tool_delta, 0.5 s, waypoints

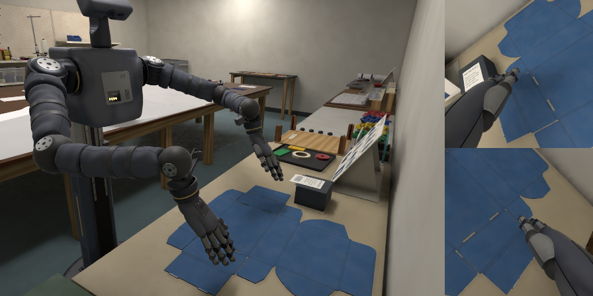R -56 458 602, -32 92 22, 89 37 -26, 29, tips 56 104 74, 27 143 97, 4 153 102, -17 142 101, -39 120 89. L 126 426 967, -30 95 6, -83 -29 47, 28, tips 55 -104 75, 26 -140 101, 5 -153 102, -18 -145 97, -40 -123 85. Base. Camera 1347, 1 34 94, 100 -3 0

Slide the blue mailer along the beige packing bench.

R494525519500500500501t500500501i500499501m500500500r500503496l500502497 L474461548491503498501t500500500i500497496m500500500r500500500 B500500500
